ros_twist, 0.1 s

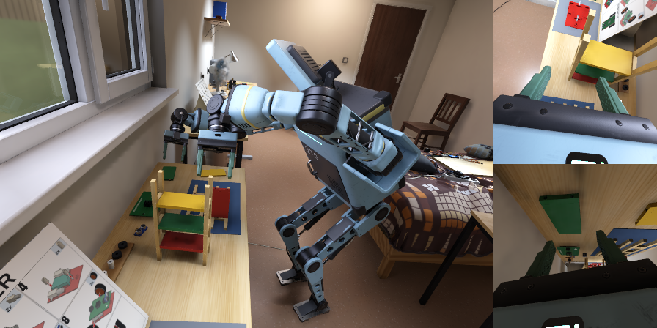R 686 -300 68, 20 62 -76, -98 11 -16, 69. L 603 179 241, 22 67 -71, 95 -31 0, 76. Base. Camera 749 785 581, -33 -84 -44, -94 32 10

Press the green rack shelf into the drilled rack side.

right_twist: {linear: {x: 0.077, y: 0.052, z: -0.054}, angular: {x: 0.10, y: 0.47, z: -0.21}}
right_gripper: {position: 0.069}
left_twist: {linear: {x: 0.000, y: 0.000, z: 0.000}, angular: {x: 0.00, y: 0.00, z: 0.00}}
left_gripper: {position: 0.076}
cmd_vel: {linear: {x: 0.000, y: 0.000}, angular: {z: 0.00}}
